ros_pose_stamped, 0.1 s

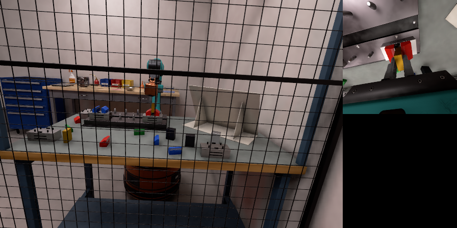R 564 -72 141, 10 -2 -99, 20 98 1, 18. Base. Camera 1563 -170 346, -95 20 -25, 19 98 6
pose: {position: {x: 0.5644, y: -0.0722, z: 0.1407}, orientation: {x: 0.098, y: 0.994, z: -0.002, w: 0.053}}
gripper: {position: 0.0176}
base: {forward: 0.0000, left: 0.0000, turn_left: 0.000}

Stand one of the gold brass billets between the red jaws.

pose: {position: {x: 0.5644, y: -0.0722, z: 0.1356}, orientation: {x: 0.098, y: 0.994, z: -0.002, w: 0.053}}
gripper: {position: 0.0002}
